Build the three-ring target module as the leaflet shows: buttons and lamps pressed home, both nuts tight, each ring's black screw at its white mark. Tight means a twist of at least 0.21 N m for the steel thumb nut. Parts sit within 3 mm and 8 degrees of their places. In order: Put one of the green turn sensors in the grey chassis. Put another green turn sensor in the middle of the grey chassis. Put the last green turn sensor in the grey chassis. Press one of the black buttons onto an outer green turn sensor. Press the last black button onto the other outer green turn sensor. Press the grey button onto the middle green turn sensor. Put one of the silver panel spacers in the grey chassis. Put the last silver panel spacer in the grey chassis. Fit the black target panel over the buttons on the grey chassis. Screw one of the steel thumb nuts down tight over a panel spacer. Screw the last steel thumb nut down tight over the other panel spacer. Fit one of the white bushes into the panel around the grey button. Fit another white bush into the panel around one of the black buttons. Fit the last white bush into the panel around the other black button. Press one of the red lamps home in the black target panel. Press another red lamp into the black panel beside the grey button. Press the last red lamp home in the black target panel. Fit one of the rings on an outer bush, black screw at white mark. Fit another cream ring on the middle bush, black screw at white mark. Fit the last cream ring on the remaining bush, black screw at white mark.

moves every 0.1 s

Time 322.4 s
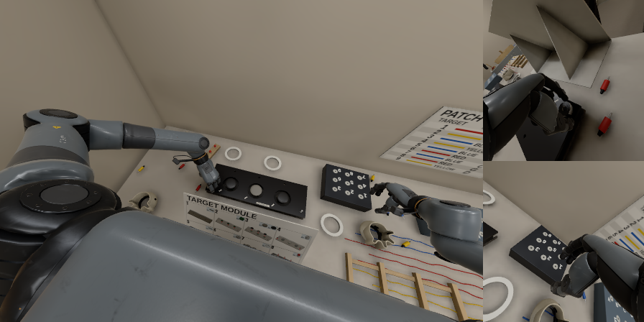C557 R620647296498600503530498595052t517512624i527581624m506581625r487540567e622539207 L460675326496600498431499572023t516481623i526427625m506456574r487460566e398568306 E517557

L500500500501470500500
L500500500500470500500
L500500500500476499500
L499499499501489499500
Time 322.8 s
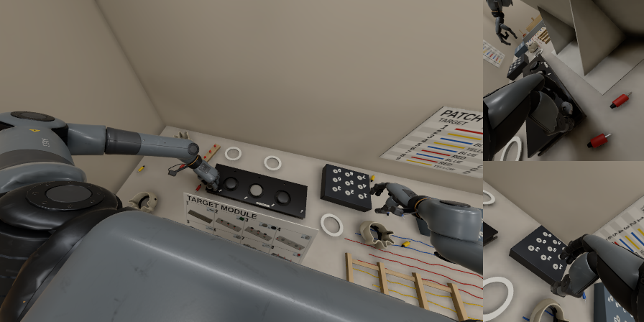C557 R620647296498600503530498595052t517512624i527581624m506581625r487540567e622539207 L460675326497600497407499537023t516481623i526427625m506456574r487460566e392565301 E517557

L499500499
L500500500500500500500
hold
hold
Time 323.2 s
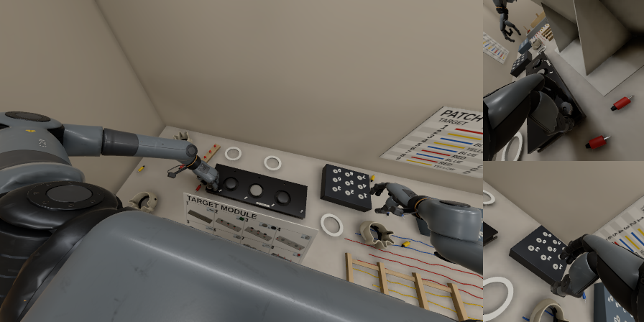C557 R620647296498600503530498595052t517512624i527581624m506581625r487540567e622539207 L460675326497600497406499535023t516481623i526427625m506456574r487460566e391564301 E517557

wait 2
Lt500496500i499505500
hold
Lt500496500i499506500
Lt500496500i499506500
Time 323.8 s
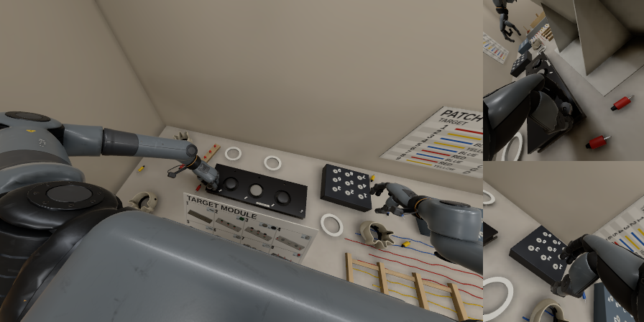C557 R620647296498600503530498595052t517512624i527581624m506581625r487540567e622539207 L460675326497600497406499535016t516477623i525432625m506456574r487460566e391564301 E517557

Li500501500
Lt501500500i500503499
Lt501496499i500507498m500500499r500500499
Lt501493499i499510498m500500497r500500497
Li499509498
Li499509498m500500497r500500497
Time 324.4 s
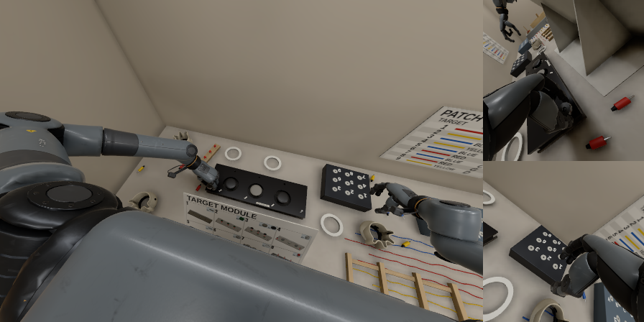C557 R620647296498600503530498595052t517512624i527581624m506581625r487540567e622539207 L460675326497600497406499535015t517476623i525434625m506456572r487460564e391564301 E517557

Lm500500497r500500497
Lm500500497
Lm500500497r500500497
hold
Lm500500497r500499497
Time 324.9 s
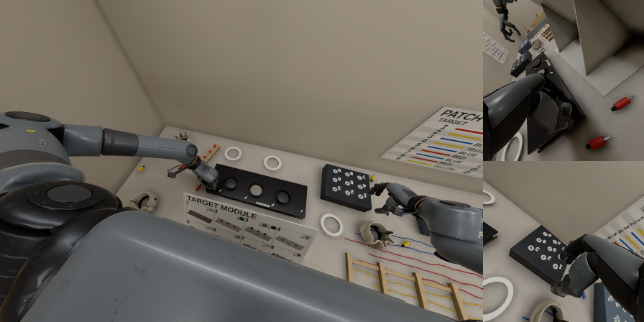C557 R620647296498600503530498595052t517512624i527581624m506581625r487540567e622539207 L460675326497600497406499535015t516476624i525434625m506456568r487460560e391564301 E517557

hold
hold
Lm500500497r500499498
L500500500
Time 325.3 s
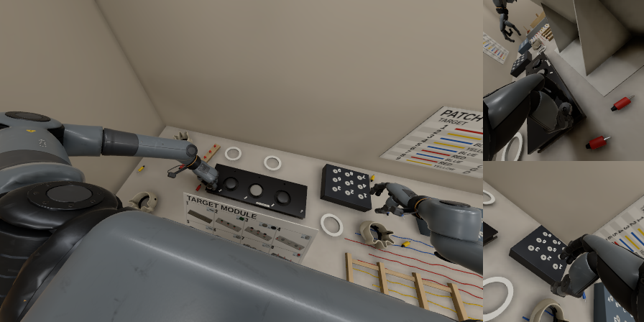C557 R620647296498600503530498595052t517512624i527581624m506581625r487540567e622539207 L460675326497600497406499535015t516476624i525433625m506456564r487458557e391564301 E517557

hold
hold
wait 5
L500500500500506500500
L500500500500519500500
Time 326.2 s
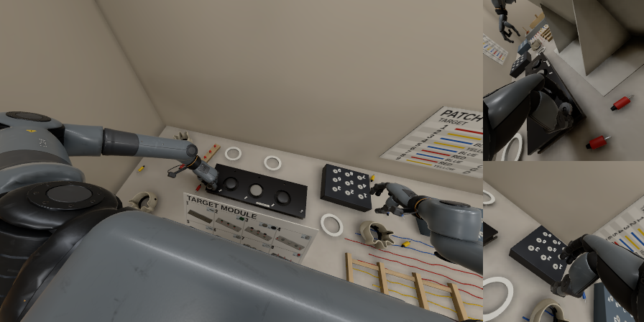C557 R620647296498600503530498595052t517512624i527581624m506581625r487540567e622539207 L460675326497600497407499538015t516476624i525434625m506456563r487458556e392565301 E517557

L500501500500529500500
L500501500499533500500
L499500500499535500500
L499500500500537500500
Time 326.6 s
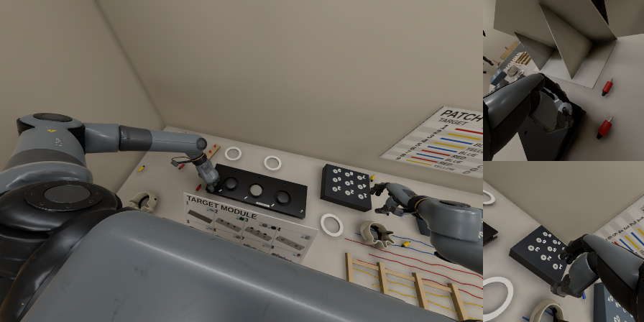C557 R620647296498600503530498595052t517512624i527581624m506581625r487540567e622539207 L460675326497600498430499572015t517476624i525434625m506456563r487458556e398570306 E517557

L499501500500539501500
L500500500500539501500
L500500501500539500500
L500500501499540500500
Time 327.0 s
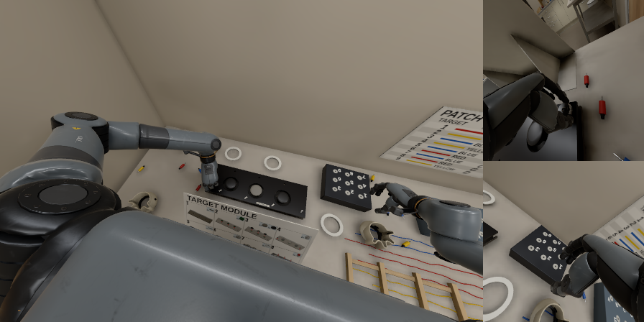C557 R620647296498600503530498595052t517512624i527581624m506581625r487540567e622539207 L460675326497600500489499599014t517476624i525435625m506456563r487458556e407574311 E517557

L500500500500540501500
L500500500500539501500
L501500500500539500500
L501500500500539500500
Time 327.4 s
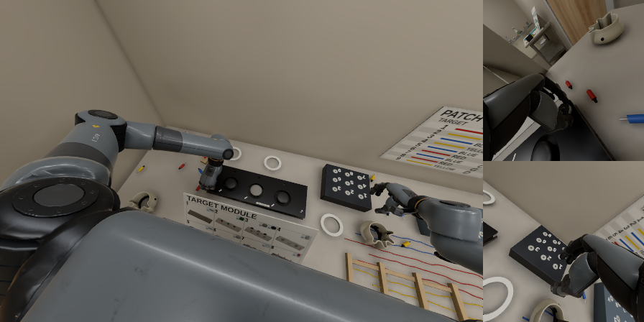C557 R620647296498600503530498595052t517512624i527581624m506581625r487540567e622539207 L460675326497600502547500588014t517475624i525435625m506456563r487458556e414575315 E517557

L500500500500539500500
L500500500500539500500
L501500500500539500500
L501500499500539500500t500491498i500508498m500499500r500499500
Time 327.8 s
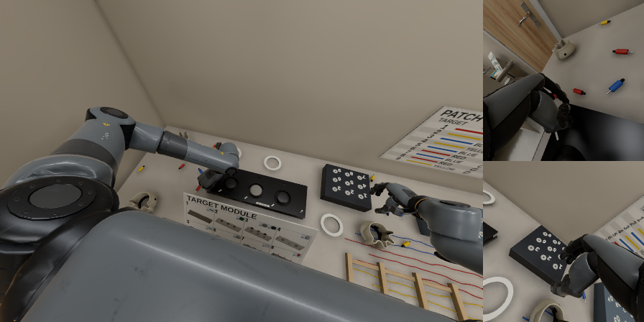C557 R620647296498600503530498595052t517512624i527581624m506581625r487540567e622539207 L460675327498600502589500546013t517475624i525436625m506456563r487458556e417575317 E517557

L500500499500538500500
L500500499500531500500
L500500499500522500500
L500500499500517500500
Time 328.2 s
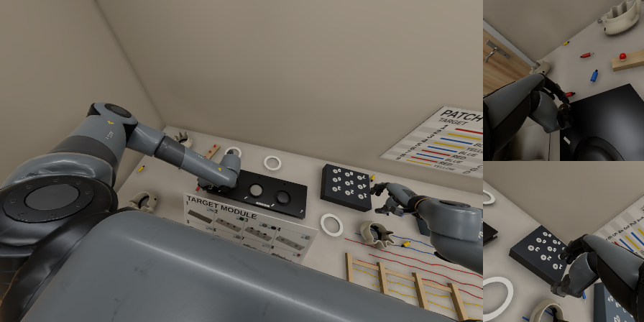C557 R620647296498600503530498595052t517512624i527581624m506581625r487540567e622539207 L461675327499600503600501500013t517475623i525436625m506455563r486457556e418573318 E517557

L500501499500516499500
L500501499500516499500
L499500499500516500500
L499500499500516500500
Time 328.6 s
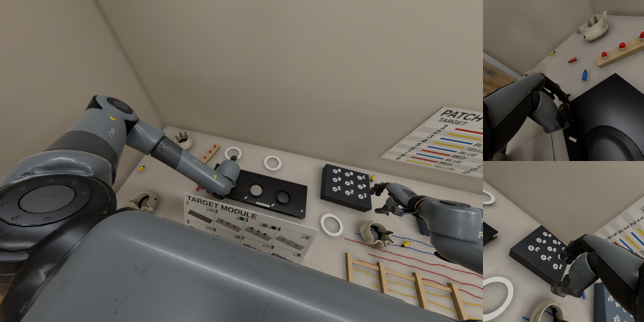C557 R620647296498600503530498595052t517512624i527581624m506581625r487540567e622539207 L461675327500600503597500476014t516475623i525436625m506455563r486457556e421569321 E517557

L499500500500512500500
hold
L499500499t500494499i500505499m500500501r500500501
Lt500496499i500503499m500501502r500501502
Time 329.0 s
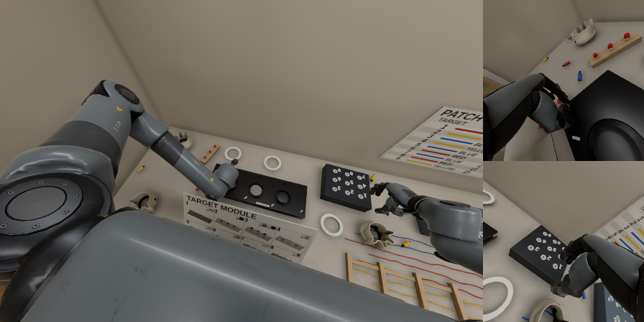C557 R620647296498600503530498595052t517512624i527581624m506581625r487540567e622539207 L460675326501600503594500465014t516475623i525436625m506455563r486457556e424564323 E517557

Lm500501504r500501503
L500500500t500497500i500502500m500500501r500500501
Lt500499500i500500501m500499498r500499498
Lt500501500i500499500
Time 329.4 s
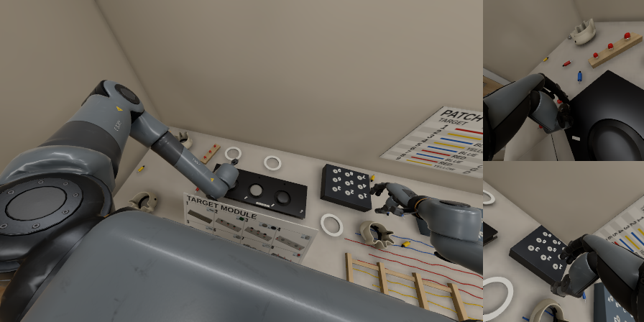C557 R620647296498600503530498595052t517512624i527581624m506581625r487540567e622539207 L461675326501600503594500466015t516476624i525435626m506455565r486457558e425564323 E517557

Li500499500
Lt500502500i500498499
Lt500503500i500497500
Lt500506500i501492500m500501504r500502504
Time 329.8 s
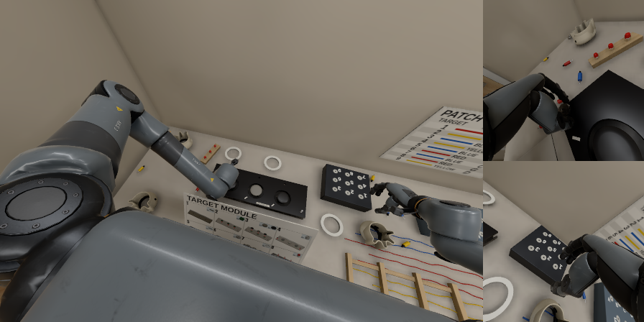C557 R620647296498600503530498595052t517512624i527581624m506581625r487540567e622539207 L461675326501600502594500466018t516479624i525433625m506455563r486457556e425564323 E517557

Lt500504500m500502507r500501505
Lt500501500m500502507r500501505
Li500499500m500500506r500501506
Lm500499505
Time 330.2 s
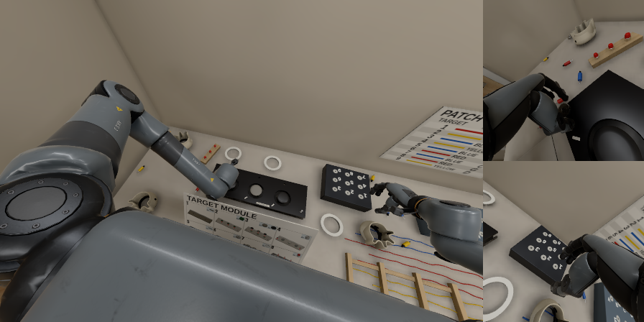C557 R620647296498600503530498595052t517512624i527581624m506581625r487540567e622539207 L461675326501600503594500466024t516482624i526426625m506457571r487459562e425564323 E517557

Lr500501504
hold
Lm500500501
Lr500500501
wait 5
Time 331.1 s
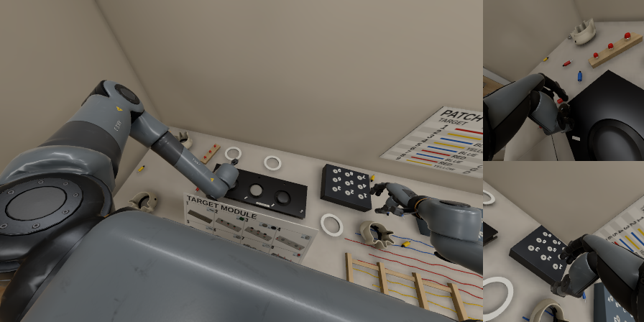C557 R620647296498600503530498595052t517512624i527581624m506581625r487540567e622539207 L461675326501600503594500466024t516481624i526427625m506456575r487460567e425564323 E517557

L500500500500493500500
L500500500500481500500
L500500499500473500500
L500500499500470500500
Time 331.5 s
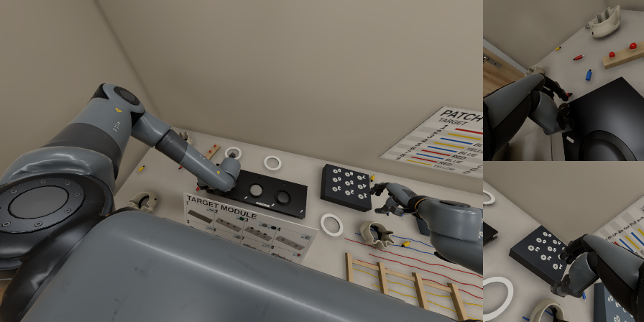C557 R620647296498600503530498595052t517512624i527581624m506581625r487540567e622539207 L461675326500600503600500496024t516481624i526427625m506456575r487460567e425566323 E517557

L500500500500470500500
L500500500500470501500
L500499500500470501500
L500500499500470500500
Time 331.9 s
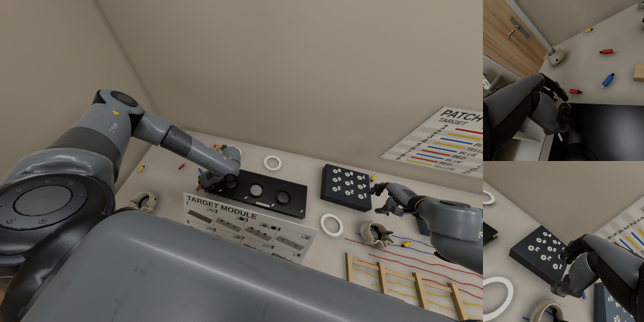C557 R620647296498600503530498595052t517512624i527581624m506581625r487540567e622539207 L461675327498600503591501541024t516481624i526427625m506456575r487460567e424568322 E517557

L499500500500470500500
L499500500500470500500
L500500501500470500500
L500500500500470500500
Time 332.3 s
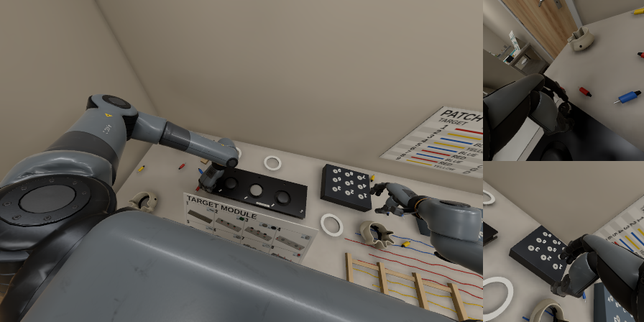C557 R620647296498600503530498595052t517512624i527581624m506581625r487540567e622539207 L461675327496600502563501578024t516481624i526427625m506456575r487460567e420570320 E517557

L500500500501470500500
L500500500500470500500
L500500501500470499500
L499500500500471500500
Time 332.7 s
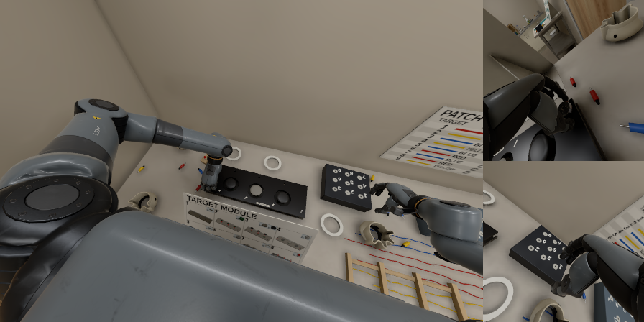C557 R620647296498600503530498595052t517512624i527581624m506581625r487540567e622539207 L460675327496600501521500598024t516481624i526427625m506456575r487460567e415570318 E517557

L499500500500470500500
L500500499500470499500
L499500500501470500500
L499499500501470500500
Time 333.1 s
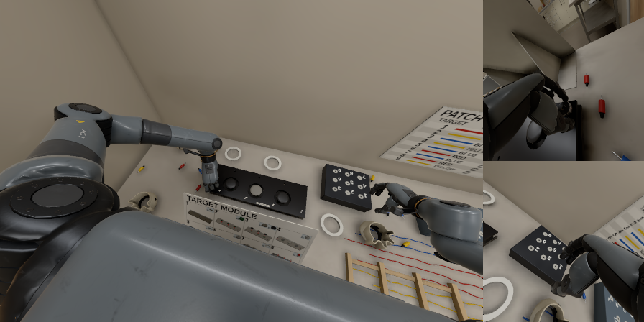C557 R620647296498600503530498595052t517512624i527581624m506581625r487540567e622539207 L460675327495600500481499598024t516481624i526427625m506456575r487460567e408570314 E517557

L500499500500471499500
L500500500500470499500
L500500499500470500500
L500500499500470500500
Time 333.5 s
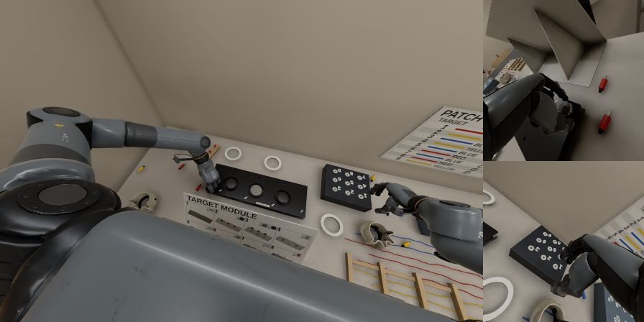C557 R620647296498600503530498595052t517512624i527581624m506581625r487540567e622539207 L460675327496600498434499575024t516481624i526427625m506456575r487460567e400568308 E517557

L499500500501470500500
L499500500501470499500
L500500499500470499500
L500500499500477500500
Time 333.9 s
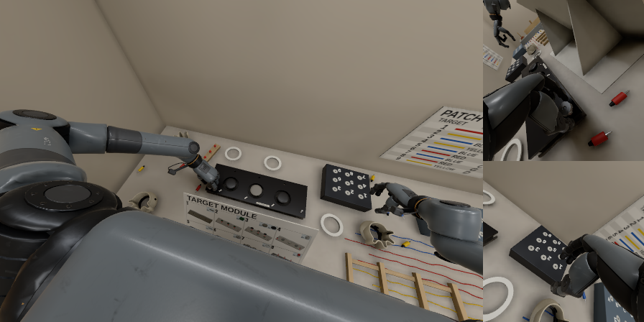C557 R620647296498600503530498595052t517512624i527581624m506581625r487540567e622539207 L460675327497600496408499539024t516481624i526427625m506456575r487460567e393565302 E517557

L500500500501490500500
hold
hold
hold
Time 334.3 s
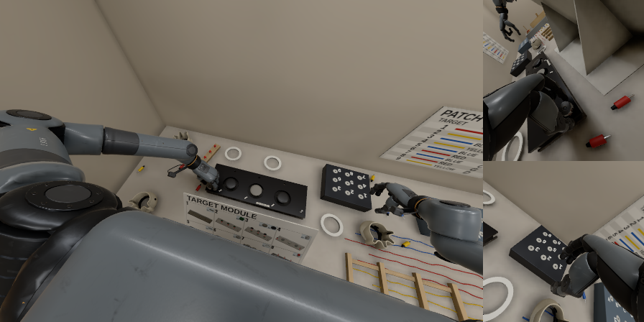C557 R620647296498600503530498595052t517512624i527581624m506581625r487540567e622539207 L460675327497600497406498535024t516481624i526427625m506456575r487460567e392564301 E517557

hold
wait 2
Lt500495500i499507500
L501500500
Lt500495500i499507500
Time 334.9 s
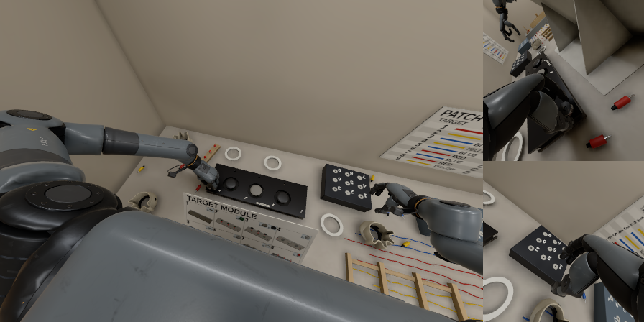C557 R620647296498600503530498595052t517512624i527581624m506581625r487540567e622539207 L460675327497600497406498535018t516478624i525431626m506456575r487460567e392564301 E517557

Lt500496500i500502499
L499500500t500496500
Lt501497499i500507498r500500499
Lt501494499i499511498m500500497r500500497
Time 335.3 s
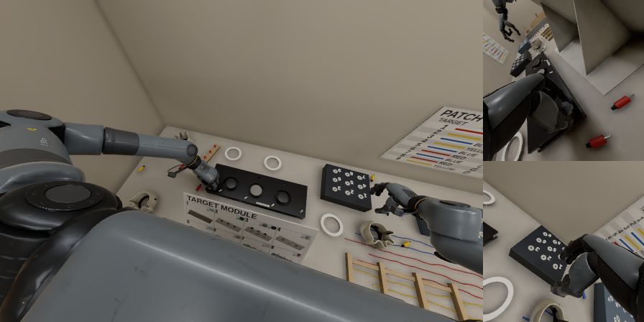C557 R620647296498600503530498595052t517512624i527581624m506581625r487540567e622539207 L460675326497600497406498535015t517475624i525432625m506456575r487460566e392564301 E517557

Lt501494498
Li499511498m500500497r500500497
Lm500500497r500500497
Lm500500497r500500497
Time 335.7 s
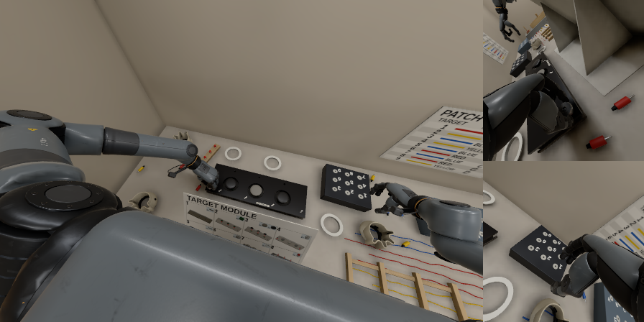C557 R620647296498600503530498595052t517512624i527581624m506581625r487540567e622539207 L460675326497600497406498535015t516476623i525434626m506456571r487460562e392564301 E517557

Lm500500497r500500497
hold
Lm500500497r500500497
L500500500
hold
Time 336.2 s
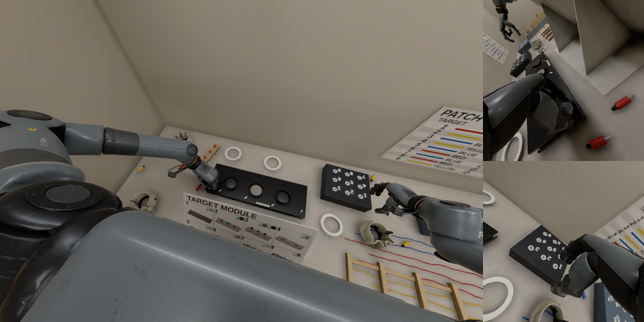C557 R620647296498600503530498595052t517512624i527581624m506581625r487540567e622539207 L460675326497600497406498535015t516476623i525434625m506456567r487460559e392564301 E517557

Lm500500497r500499498
hold
hold
Lm500499499r500498499
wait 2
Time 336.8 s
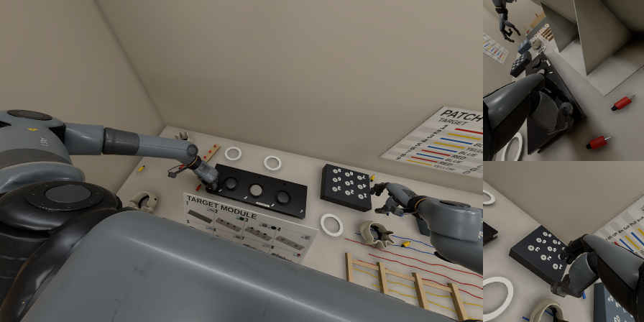C557 R620647296498600503530498595052t517512624i527581624m506581625r487540567e622539207 L460675326497600497406498535015t516476623i525434625m506455563r486457556e392564301 E517557

hold
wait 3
L499500500500507500500
L500500500499520500500
L500500500499530500500
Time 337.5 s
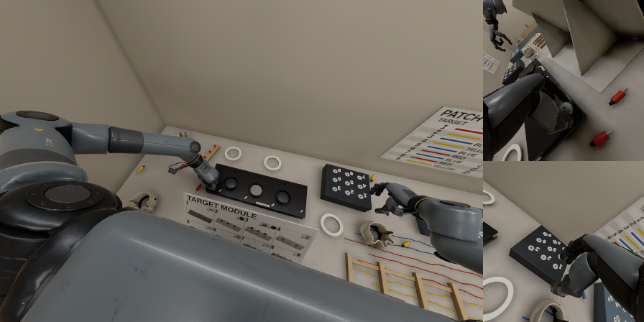C557 R620647296498600503530498595052t517512624i527581624m506581625r487540567e622539207 L460675326497600497415499553015t516476623i525434625m506455563r486457556e394566303 E517557

L500500500500533500500
L499500500500535500500
L499500500500538500500
L499500500500539501500
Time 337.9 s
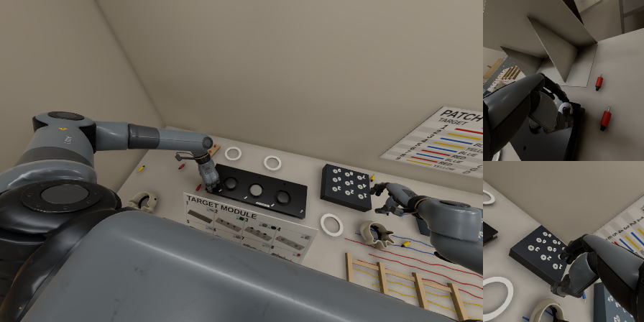C557 R620647296498600503530498595052t517512624i527581624m506581625r487540567e622539207 L460675326497600499456499590015t516476623i525434625m506455563r486457556e401571308 E517557

L499500500500539501500
L498500500499539501500
L498500501499539501500
L499500500500539500500
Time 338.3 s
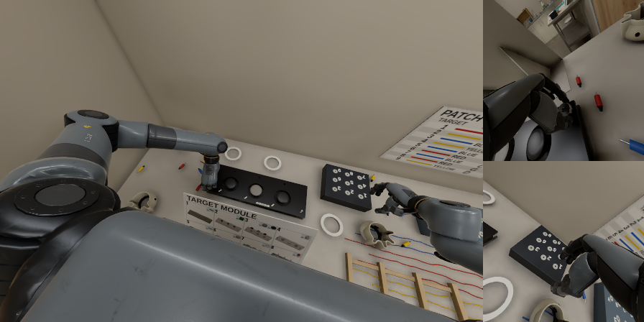C557 R620647296498600503530498595052t517512624i527581624m506581625r487540567e622539207 L460675326496600500514500599014t516476623i525435625m506455563r486457556e410574313 E517557

L499500500500538500500
L499500500500538500500
L499500500500538500500
L500500500500539500500
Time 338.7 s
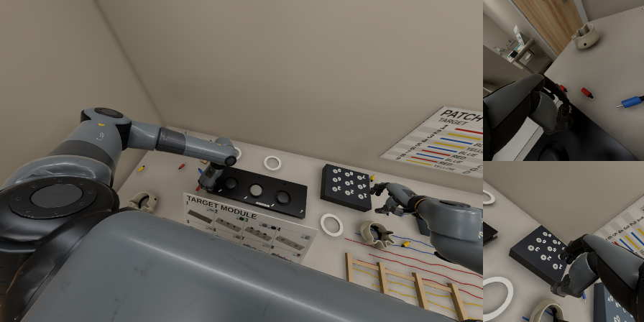C557 R620647296498600503530498595052t517512624i527581624m506581625r487540567e622539207 L460675326498600502567500574015t516476623i525436625m506455563r486457556e415575316 E517557

L499500500500539500500
L499500500500539500500
L500500500500538500500t502493499i500506498
L500500500501537500500t502494499i500504498r500501501
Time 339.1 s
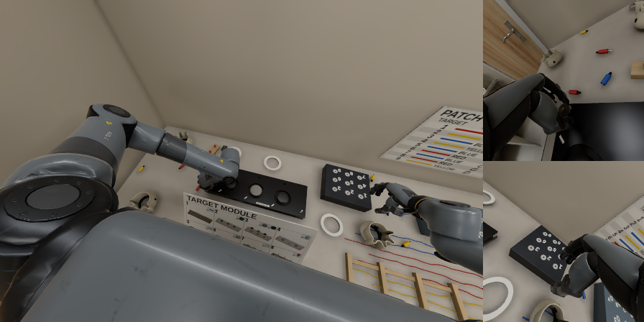C557 R620647296498600503530498595052t517512624i527581624m506581625r487540567e622539207 L460675326499600502595500530015t516477623i525436625m506455563r486457556e418574318 E517557

L499500500501530500500t501493499i499505498m500500501
L499500500500521500500t501492499
L499500500500516500500t500491499i499507499
L500500500500516500500
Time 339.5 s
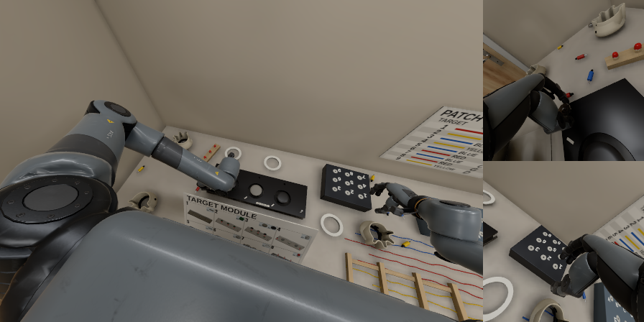C557 R620647296498600503530498595052t517512624i527581624m506581625r487540567e622539207 L460675326500600503599500490015t517477623i525436625m506455564r487458557e418572318 E517557

L500500500500516500500m500500499r500499500
L499501500500516500500t501492499i500507498
L499500500500516500500
L499500500500510500500
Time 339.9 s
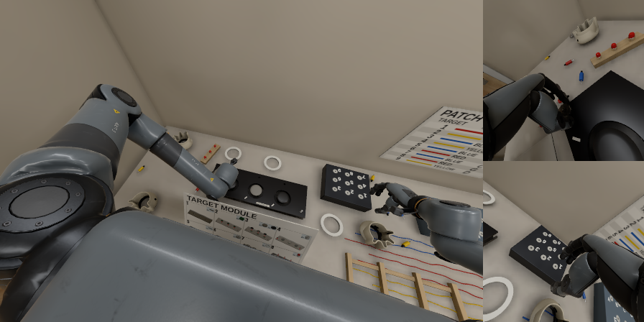C557 R620647296498600503530498595052t517512624i527581624m506581625r487540567e622539207 L460675326501600503595500468015t517477624i525437625m506455563r486457557e423566322 E517557

hold
hold
L499500500500500500500t500493498i500505498
Lt500497499i500502499
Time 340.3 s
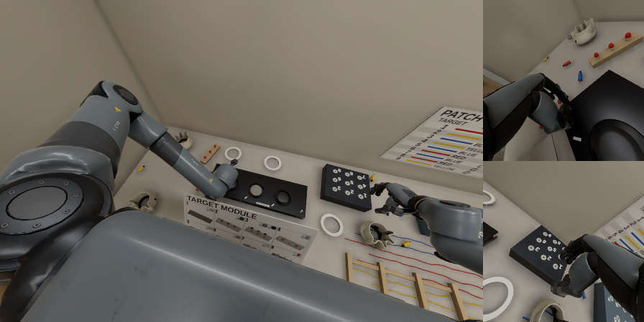C557 R620647296498600503530498595052t517512624i527581624m506581625r487540567e622539207 L460675326501600503594500465016t517478624i525436625m506455563r486457557e424564323 E517557

Lt501500500i500499500
Lt500501500i500499500
Lt500502500i500498500
Lt500502500i500497500
Lt500504500i501495500m500500501
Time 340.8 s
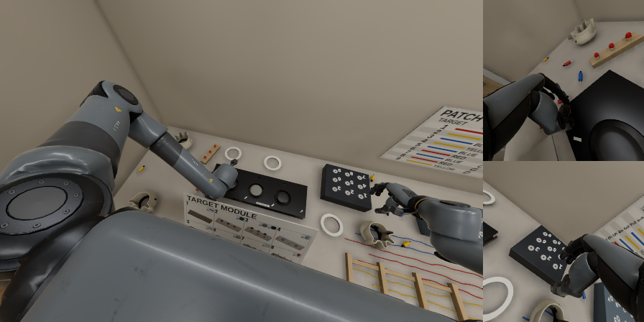C557 R620647296498600503530498595052t517512624i527581624m506581625r487540567e622539207 L460675326501600503594500465019t517480624i525435625m506455563r486457557e424564323 E517557

Lt500505500i501492500m500501505r500502504
Lt500503500m500502507r500503507
Lt500499500i500497500m500501508
Lt500497500i500499500m500500506r500501505
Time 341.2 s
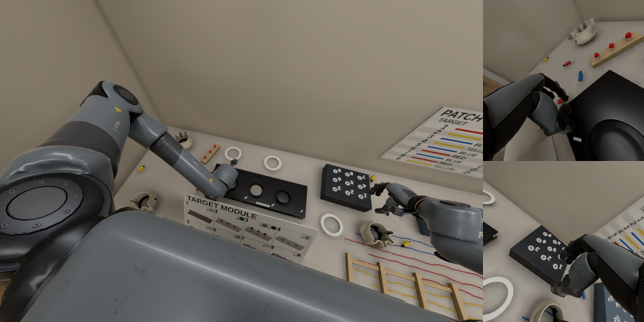C557 R620647296498600503530498595052t517512624i527581624m506581625r487540567e622539207 L460675326501600503594500465026t517484624i526427625m506457570r487460563e424564323 E517557

Lm500499504r500500504
hold
hold
Lm500500501
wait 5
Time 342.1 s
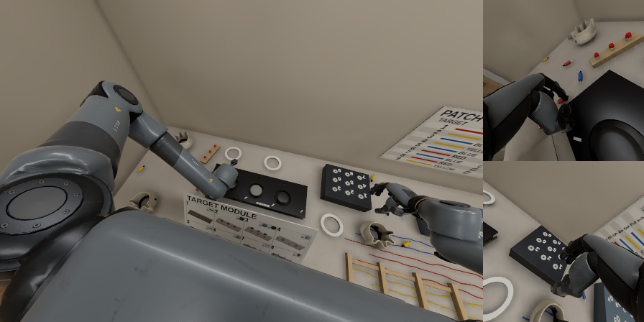C557 R620647296498600503530498595052t517512624i527581624m506581625r487540567e622539207 L460675326501600503594500465023t517481624i526427625m506456575r487460567e424564323 E517557

L500500500500495500500
L500500500500483500500
L501500500500474500500
L501500500500470500500
